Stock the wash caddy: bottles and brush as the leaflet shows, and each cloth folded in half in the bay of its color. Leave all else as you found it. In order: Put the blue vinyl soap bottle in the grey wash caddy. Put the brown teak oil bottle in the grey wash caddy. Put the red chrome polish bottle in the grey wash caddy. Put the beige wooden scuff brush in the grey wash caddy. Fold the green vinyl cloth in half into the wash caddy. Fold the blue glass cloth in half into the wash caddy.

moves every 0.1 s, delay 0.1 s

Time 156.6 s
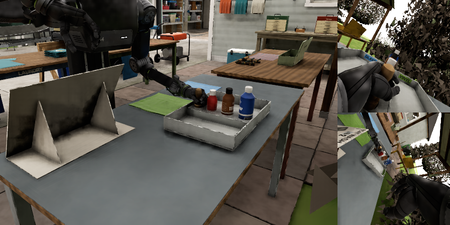C522 R449524422533588465582491557040t512513604i518566605m503566605r489566602l477568592e349500445 L538594518499522403402519505004t513468602i519452604m504450604r490447601l477446591e463571611

L500488501t500508502i499493501m500495501r500496501l500496500
L500482501r500498500
L500476502t500505500i499496500m500496500r500497500l500497500
L500473503t500503500m500498500r500499500
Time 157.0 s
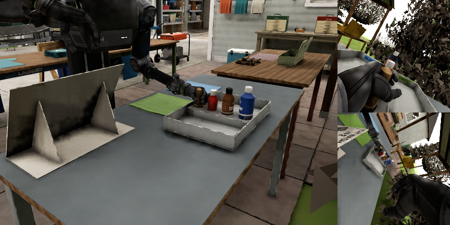C522 R449524422533588465582491557040t512513604i518566605m503566605r489566602l477568592e349500445 L538591518499522402402519505018t513475604i518445605m504445605r490444602l477442591e464570613

L499472502499500500500t500504500i500497500m500497500r500497500l500498500
L499471501t500503500r500497500l500498500
L500469500t500504500i500497500m500497500r500497500l500497500
L500467500r500498500
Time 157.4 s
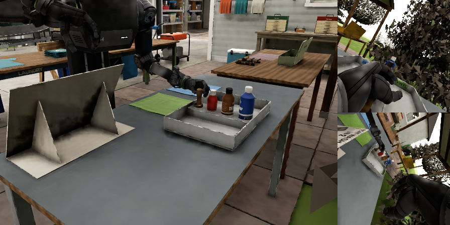C522 R449524422533588465582491557040t512513604i518566605m503566605r489566602l477568592e349500445 L538582519499522402402519505025t512479604i518441605m504441605r490441602l477440592e469567620

L500466501t500503500i500497500m500497500r500497500l500497500
L500467501t500503500i500497500m500497500r500497500l500497500e523485517
L500474501
L500482500t500502500i500498500m500498500r500498500l500498500
